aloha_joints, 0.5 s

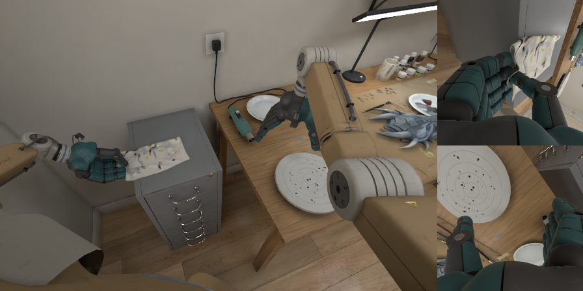R joints 65 -10 45 4 -104 -65, 639 25 164, 0 0 -100, 0 100 0, 156, tips 0 -96 181, 43 93 184, 14 93 184, -14 93 184, -43 93 184. L joints -15 61 66 -61 59 -95, 364 590 10, 51 -47 -72, 53 -49 69, 0, tips 0 13 180, 43 -5 184, 14 -5 184, -14 -5 184, -43 -5 184. Torso joints 533. Camera 94 39 678, 60 27 -75, 42 -91 0
[-0.260, 1.061, 1.158, -1.067, 1.021, -1.653, 0.00, 0.000, 0.013, 0.180, 0.043, -0.005, 0.184, 0.014, -0.005, 0.184, -0.014, -0.005, 0.184, -0.043, -0.005, 0.184, 1.133, -0.170, 0.777, 0.078, -1.811, -1.126, 1.00, 0.000, -0.096, 0.181, 0.043, 0.093, 0.184, 0.014, 0.093, 0.184, -0.014, 0.093, 0.184, -0.043, 0.093, 0.184, 0.533]

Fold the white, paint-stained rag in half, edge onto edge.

[-0.247, 1.041, 1.106, -1.019, 1.049, -1.724, 0.00, 0.000, -0.010, 0.168, 0.043, 0.005, 0.179, 0.014, 0.006, 0.179, -0.014, 0.006, 0.179, -0.043, 0.005, 0.179, 1.132, -0.170, 0.777, 0.078, -1.811, -1.126, 1.00, 0.000, -0.096, 0.181, 0.043, 0.093, 0.184, 0.014, 0.093, 0.184, -0.014, 0.093, 0.184, -0.043, 0.093, 0.184, 0.533]
